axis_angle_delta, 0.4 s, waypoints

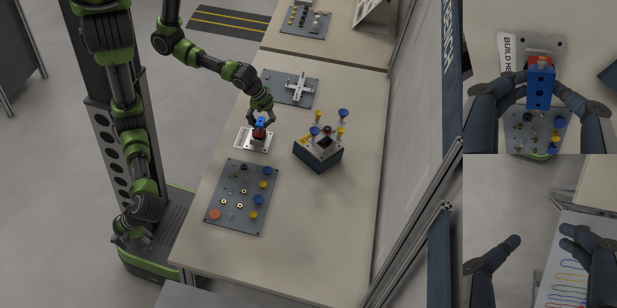R 194 -489 125, 0 0 -100, 94 33 0, 52, tips 0 -35 146, 12 34 146, -12 34 147. L 388 177 107, 1 1 -100, 100 7 1, 24, tips 0 20 145, 12 -21 146, -12 -21 146. Base. Camera 709 -1020 1374, -22 61 -76, 94 35 1

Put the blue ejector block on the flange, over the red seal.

right position: 0.2 0.1 0.0; rotation: 0.33 0.94 -0.01 0.1; gripper: 5.2; thumb: 0.0 0.0 0.0; index: 0.0 0.0 0.1; middle: 0.0 0.0 0.0
left position: 0.1 0.1 -2.6; rotation: 0.22 0.98 0.02 0.2; gripper: 0.0; thumb: 0.0 -1.7 -0.6; index: 0.0 1.7 -0.6; middle: 0.0 1.7 -0.6
base: 0.0 0.0 0.0
